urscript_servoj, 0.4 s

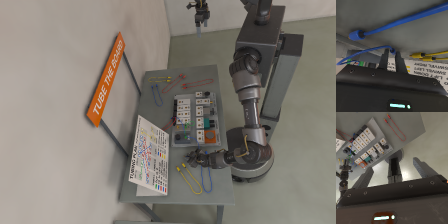R joints 130 13 -86 115 -83 41 -164, 381 -67 1403, 0 0 -100, 0 -100 0, 110. L joints -44 53 1 92 -5 8 -137, 304 534 877, 74 -19 -64, 25 97 0, 19. Torso joints 938. Base. Camera -26 1034 2083, 39 -51 -77, -89 -41 -18
servoj([2.2770, 0.2228, -1.5032, 1.9989, -1.4570, 0.7163, -2.8691]) # right
rq_move(0) # right
servoj([-0.7603, 0.9171, 0.0091, 1.6119, -0.0871, 0.1389, -2.3951]) # left
rq_move(211) # left
set_torso([0.938])
set_base([0.000, 0.000, 0.0000])

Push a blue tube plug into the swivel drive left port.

servoj([-0.7732, 0.9160, 0.0127, 1.6083, -0.0809, 0.1502, -2.3973]) # left
set_base([0.000, 0.000, 0.0003])
